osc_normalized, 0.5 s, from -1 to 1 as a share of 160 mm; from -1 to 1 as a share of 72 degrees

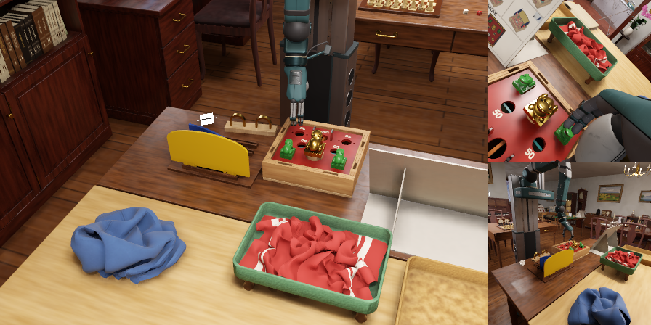R 414 144 166, -19 -2 -98, 94 27 -19, 51, tips 15 15 124, 21 79 125, 5 82 126. Base. Camera 1563 618 972, -68 -39 -62, -47 88 -5

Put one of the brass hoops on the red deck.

[-0.359, -0.626, -0.261, -0.104, 0.205, 0.018, -0.19, 0.001, -0.010, 0.001, 0.000, 0.007, 0.000, 0.000, 0.000, 0.000, 0.000, 0.000, 0.000]
